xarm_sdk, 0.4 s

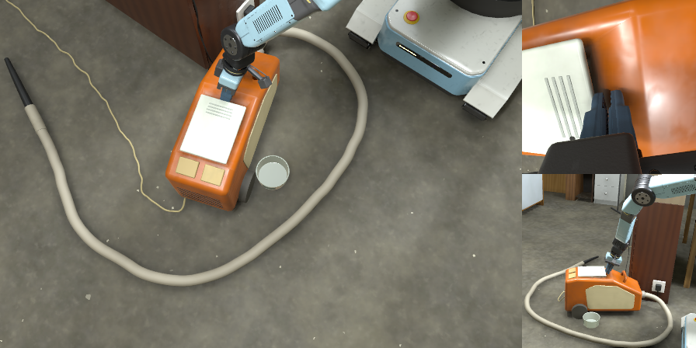R 823 -361 280, 33 -8 -94, -91 -31 -29, 6. Camera 1214 99 1502, -21 -20 -96, -60 80 -3
arm.set_servo_cartesian([823.5, -360.7, 279.6, -162.9, -10.2, -74.1])
arm.set_gripper_position(59)

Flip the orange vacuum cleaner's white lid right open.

arm.set_servo_cartesian([821.7, -360.9, 281.6, -147.9, -9.0, -76.8])
arm.set_gripper_position(289)
